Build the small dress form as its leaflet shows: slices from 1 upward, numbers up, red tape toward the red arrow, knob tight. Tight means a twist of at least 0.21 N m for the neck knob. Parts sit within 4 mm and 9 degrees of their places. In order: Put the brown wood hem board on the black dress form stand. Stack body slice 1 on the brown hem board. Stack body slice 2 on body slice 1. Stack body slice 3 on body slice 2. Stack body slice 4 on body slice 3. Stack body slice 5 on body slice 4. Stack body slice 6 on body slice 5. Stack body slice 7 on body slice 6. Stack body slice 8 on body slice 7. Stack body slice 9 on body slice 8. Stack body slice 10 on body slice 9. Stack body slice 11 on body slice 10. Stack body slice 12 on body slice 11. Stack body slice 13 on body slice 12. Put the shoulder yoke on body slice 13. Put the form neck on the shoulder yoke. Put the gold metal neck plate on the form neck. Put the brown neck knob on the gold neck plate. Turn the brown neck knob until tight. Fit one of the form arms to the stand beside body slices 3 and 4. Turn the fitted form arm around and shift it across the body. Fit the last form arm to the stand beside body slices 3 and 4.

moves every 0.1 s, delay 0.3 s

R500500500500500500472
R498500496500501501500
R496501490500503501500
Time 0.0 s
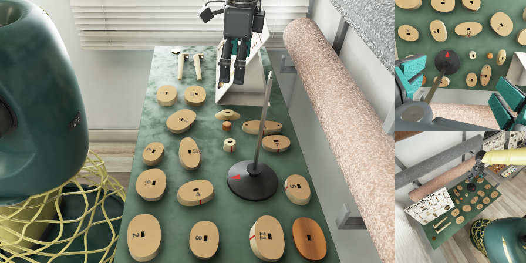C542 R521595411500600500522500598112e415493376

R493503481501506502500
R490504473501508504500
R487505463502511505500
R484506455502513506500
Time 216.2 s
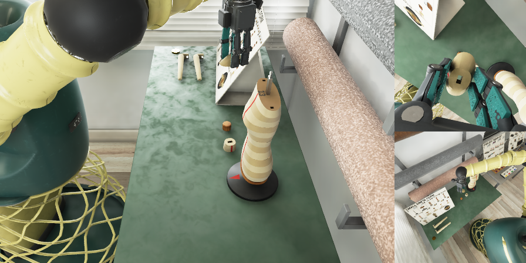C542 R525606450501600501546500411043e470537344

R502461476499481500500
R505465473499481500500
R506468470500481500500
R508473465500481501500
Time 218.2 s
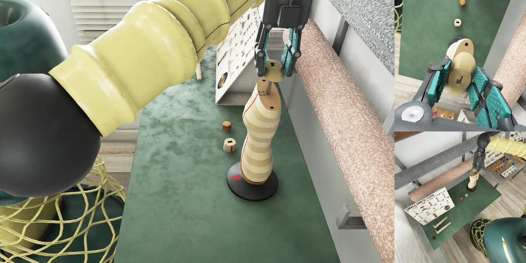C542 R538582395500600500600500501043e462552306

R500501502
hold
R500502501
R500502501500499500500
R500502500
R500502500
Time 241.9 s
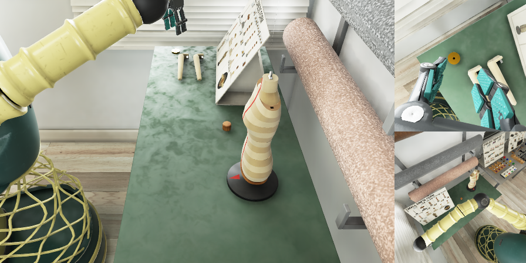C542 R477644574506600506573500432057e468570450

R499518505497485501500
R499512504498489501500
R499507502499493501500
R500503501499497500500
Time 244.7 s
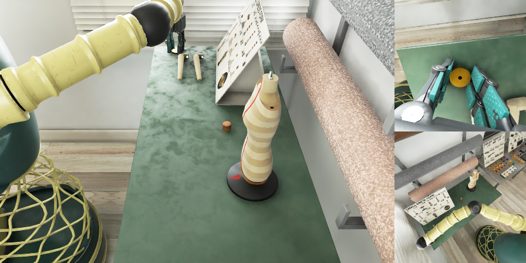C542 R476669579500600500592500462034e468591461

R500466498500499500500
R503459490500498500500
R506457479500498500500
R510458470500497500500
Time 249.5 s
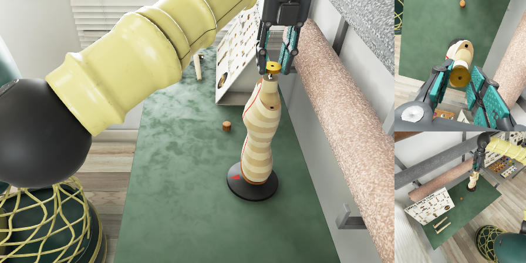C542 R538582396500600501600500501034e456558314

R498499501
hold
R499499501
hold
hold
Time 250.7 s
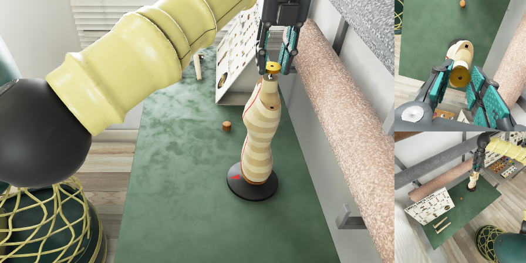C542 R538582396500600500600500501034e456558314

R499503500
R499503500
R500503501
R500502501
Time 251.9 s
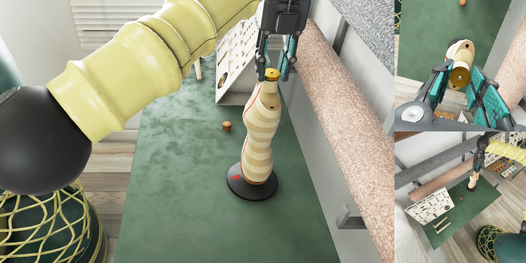C542 R538585396500600500600500501034e456559313

hold
hold
R500500501
hold
hold
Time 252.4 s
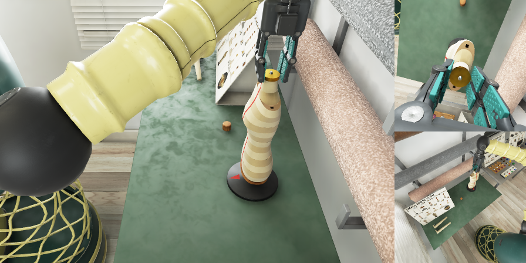C542 R538586396500600500600500501034e456559313

R499501501500500500515
R499501501500500500514
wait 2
R500499500
hold
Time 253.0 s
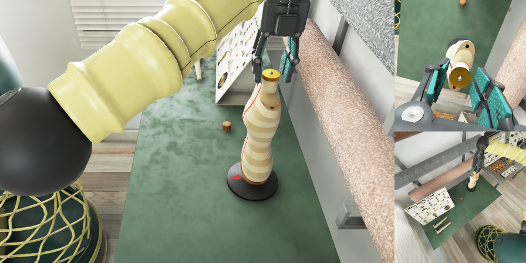C542 R538586396500600500600500501048e456560313

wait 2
R499494501
R499487501
R498479504
R497476511
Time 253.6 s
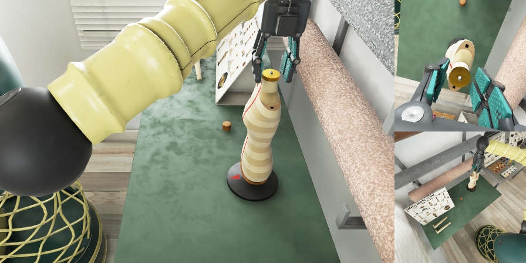C542 R538586396500600500600500501048e456560313

R493484528
R489495543
R487505551
R487510550
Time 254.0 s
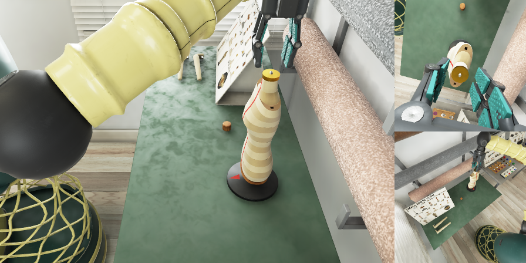C542 R537578399500600501600500501048e456556316

R487516549
R488521547
R489528543
R490534537
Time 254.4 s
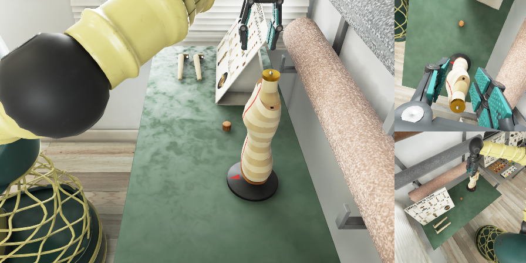C542 R532580420500600500600500501048e460551326

R491541531
R492545525e513514508
R494549520
R495550515
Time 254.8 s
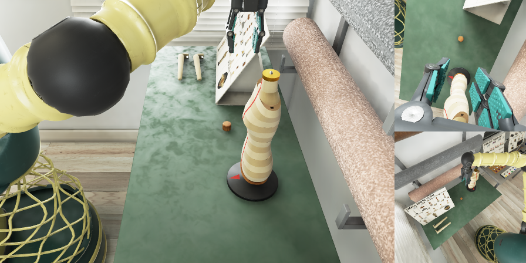C542 R527593437500600500600500501048e465550335

R496550511
R497551508
R498552506
R498552506
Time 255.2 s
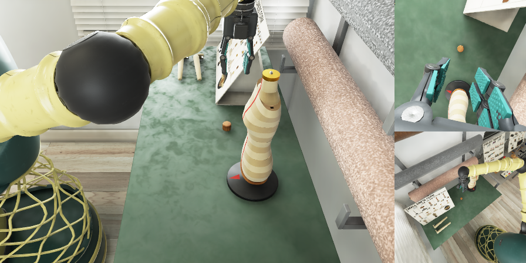C542 R525614445500600500600500501048e470556338

R498552506
R498550506
R498543505
R499534503
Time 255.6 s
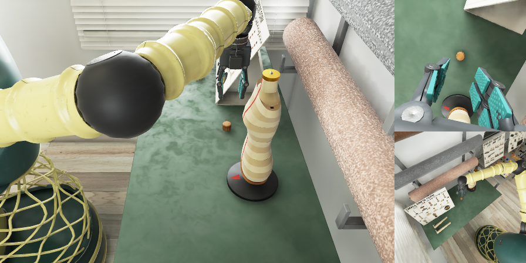C542 R524637448500600500600500501048e474563340

R499522502
R499513502
R499506501
hold
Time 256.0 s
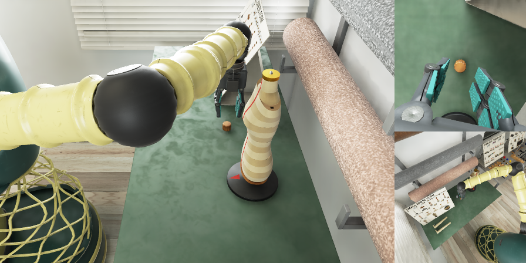C542 R524654450499600500600501501049e478570342

hold
hold
hold
R499504501
R499510500
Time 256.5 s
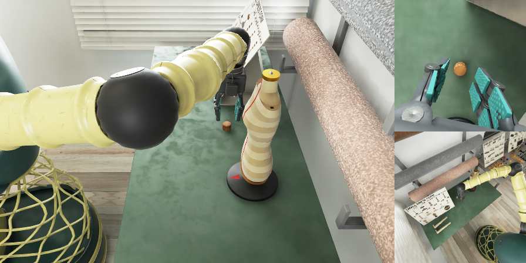C542 R524657450500600500600500501049e479571342

R499518500e504510500
R500521500
R500518500
R499513500
R499508500
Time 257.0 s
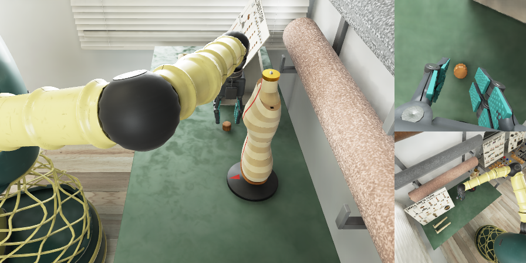C542 R523661450500600500600500501048e479573343

R500505500
hold
hold
hold
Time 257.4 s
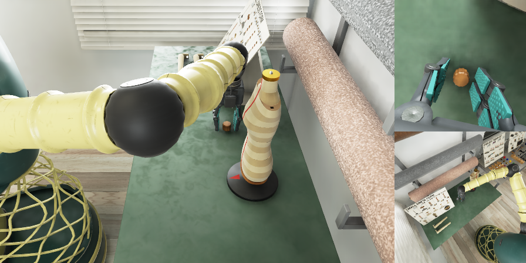C542 R523667450500600500600500501048e481576343

R499500500500500500466
hold
hold
R500499501
hold
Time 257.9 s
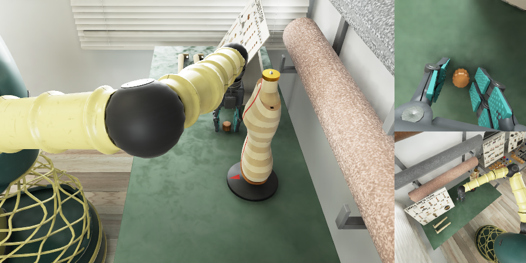C542 R523668450500600500600500501048e481576343

hold
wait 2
R500493500
R500485499
R500475499
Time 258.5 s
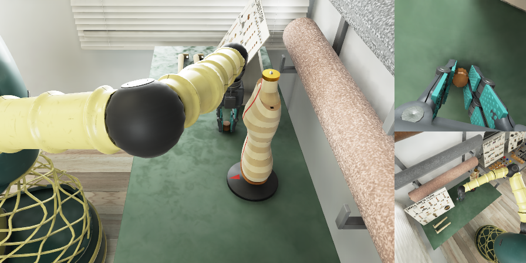C542 R523668450500600500600500501025e481576343

R500466499
R501456498
R501449497
R501447497
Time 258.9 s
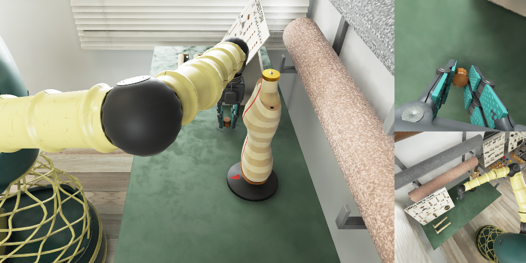C542 R523662450500600501600500501025e479574342

R501448498
R501448498499500500500
R500447498e492484500
R501447497
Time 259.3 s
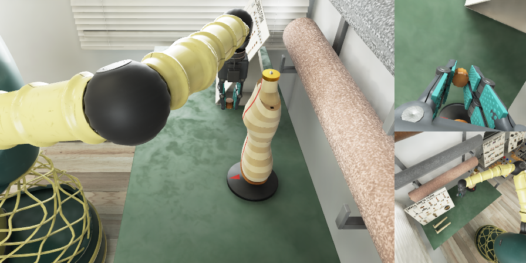C542 R524641449500600501600500501025e475566340

R501449496
R502449494
R502449491
R504449486
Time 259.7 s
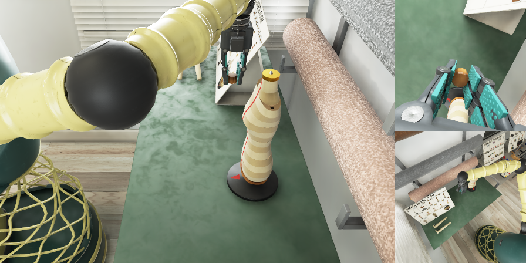C542 R524619447500600500600500501025e471558339

R505452481
R507456475
R508460469
R510467462
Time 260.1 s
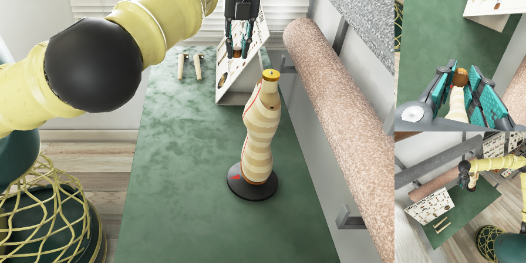C542 R526597443500600500600500501025e467551339

R511474457
R512482454
R512487452
R512493451e488504476
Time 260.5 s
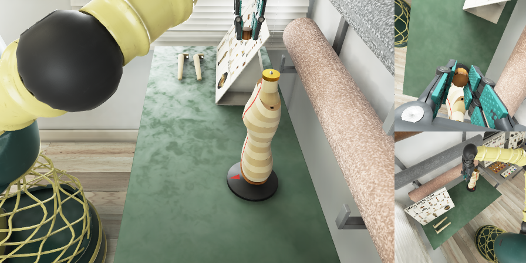C542 R529579430500600501600500501025e462548333

R512498452e485501477
R510504460e488504480
R507511471
R504515485
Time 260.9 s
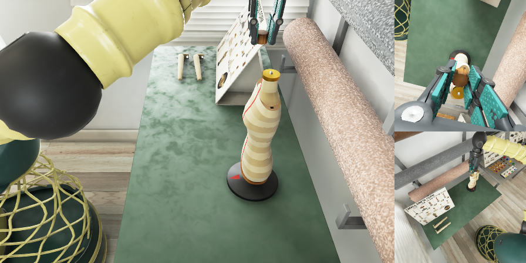C542 R534573409500600501600500501025e457550323

R502515494
R500510499
R500506501
hold
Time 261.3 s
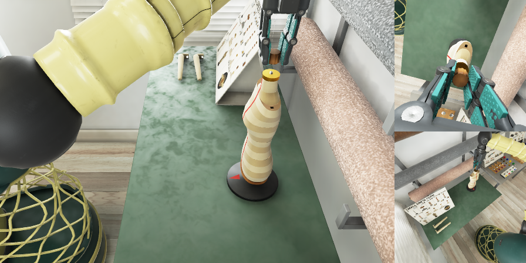C542 R538577396500600500600500501025e454553316

hold
hold
hold
R499500501
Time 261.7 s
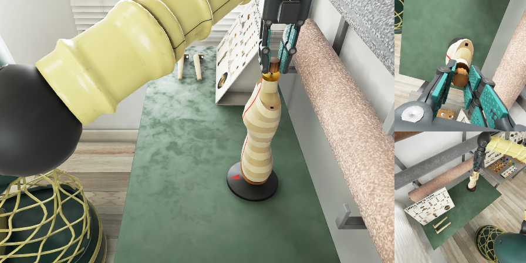C542 R538581395500600500600500501025e454554315

R499501501
R499501500
R499501500
R499502501
hold
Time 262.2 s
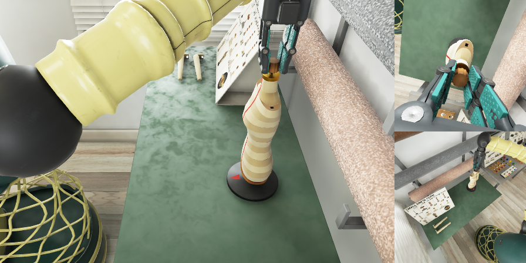C542 R538581396500600500600500501025e454554315

R500501500
hold
hold
hold
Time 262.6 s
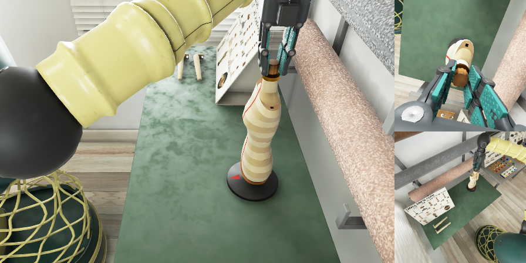C542 R538582396500600500600500501025e454554314

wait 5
R499500501500504500500
R499500501500511500500
R499501501500520500500
R499502501500529500500
R499502500500534500500
